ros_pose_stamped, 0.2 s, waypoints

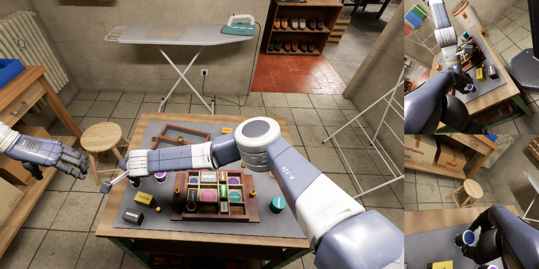R 494 209 57, 0 0 -100, 78 63 0, 14, tips 15 26 124, 16 67 125, 6 44 67, -10 40 59, -21 40 53. L 430 364 211, 0 0 -100, 3 100 0, 96, tips 15 12 123, 21 -106 124, 4 -106 125, -13 -107 122, -28 -104 102. Base. Camera 113 -4 696, 67 -6 -74, -9 -100 0
right_pose: {position: {x: 0.4939, y: 0.2094, z: 0.0571}, orientation: {x: -0.432, y: -0.902, z: -0.001, w: 0.000}}
right_gripper: {position: 0.0142}
right_thumb: {thumb_x: 0.0148, thumb_y: 0.0264, thumb_z: 0.1243}
right_index: {index_x: 0.0156, index_y: 0.0671, index_z: 0.1254}
right_middle: {middle_x: 0.0064, middle_y: 0.0441, middle_z: 0.0666}
right_ring: {ring_x: -0.0095, ring_y: 0.0399, ring_z: 0.0589}
right_little: {little_x: -0.0212, little_y: 0.0402, little_z: 0.0533}
left_pose: {position: {x: 0.4298, y: 0.3643, z: 0.2111}, orientation: {x: 0.014, y: 1.000, z: -0.001, w: 0.001}}
left_gripper: {position: 0.0960}
left_thumb: {thumb_x: 0.0150, thumb_y: 0.0120, thumb_z: 0.1231}
left_index: {index_x: 0.0211, index_y: -0.1057, index_z: 0.1242}
left_middle: {middle_x: 0.0040, middle_y: -0.1062, middle_z: 0.1253}
left_ring: {ring_x: -0.0125, ring_y: -0.1069, ring_z: 0.1215}
left_little: {little_x: -0.0281, little_y: -0.1044, little_z: 0.1022}
base: {forward: 0.0000, left: 0.0000, turn_left: 0.000}

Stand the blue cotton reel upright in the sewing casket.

right_pose: {position: {x: 0.4940, y: 0.2096, z: 0.0710}, orientation: {x: -0.432, y: -0.902, z: -0.001, w: 0.000}}
right_gripper: {position: 0.0001}
right_thumb: {thumb_x: 0.0158, thumb_y: 0.0387, thumb_z: 0.1215}
right_index: {index_x: 0.0170, index_y: 0.0552, index_z: 0.1225}
right_middle: {middle_x: 0.0064, middle_y: 0.0441, middle_z: 0.0646}
right_ring: {ring_x: -0.0096, ring_y: 0.0404, ring_z: 0.0577}
right_little: {little_x: -0.0211, little_y: 0.0410, little_z: 0.0521}
left_pose: {position: {x: 0.4297, y: 0.3644, z: 0.2111}, orientation: {x: 0.015, y: 1.000, z: 0.000, w: 0.001}}
